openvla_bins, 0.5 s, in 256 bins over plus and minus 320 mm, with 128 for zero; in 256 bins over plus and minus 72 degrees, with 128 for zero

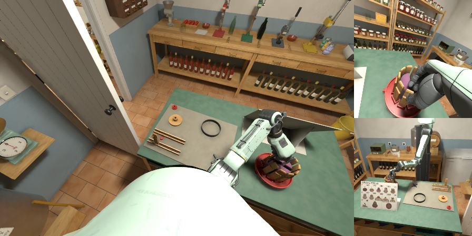R 547 184 752, 24 48 84, 47 70 -53, 18, tips 19 37 149, 31 75 150, 8 75 150, -13 48 79. Base. Camera 895, 0 -60 -80

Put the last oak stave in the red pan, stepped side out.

88 118 127 128 108 101 40 128 128 128 128 128 128 128 128 128 128 128 128 128 128 128
